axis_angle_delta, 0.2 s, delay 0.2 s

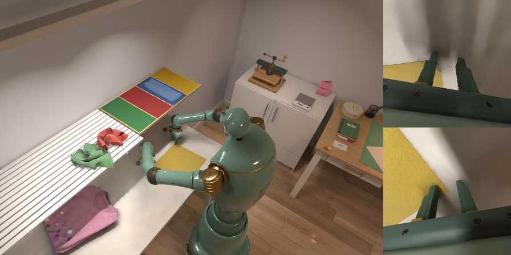R 583 -133 799, 2 9 -100, 94 -34 -1, 33. L 584 136 802, 7 -20 -98, 96 -26 12, 33. Base. Camera -220 960 2302, 37 -61 -70, -81 -58 8

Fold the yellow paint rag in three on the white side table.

right position: 0.1 -0.6 3.0; rotation: 0.01 -0.07 -1.00 4.6; gripper: 5.9
left position: 0.6 0.5 2.4; rotation: 0.14 -0.19 -0.97 5.4; gripper: 5.9
base: 0.0 0.0 0.0
